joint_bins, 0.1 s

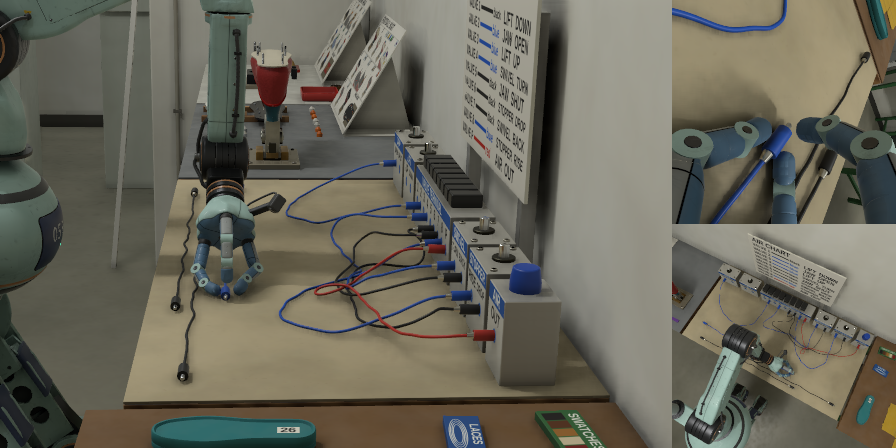R joints -2 51 124 88 -56 63, 350 -193 802, 4 -83 -56, -85 -32 41, 23, tips 0 -19 147, 16 10 147, -17 10 147. Torso joints 280. Base. Camera 401 -1763 1344, 7 96 -28, 100 -6 2

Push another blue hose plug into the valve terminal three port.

128 128 128 128 128 128 41 128 128 128 128 128 128 128 128 128 128 128 128 128
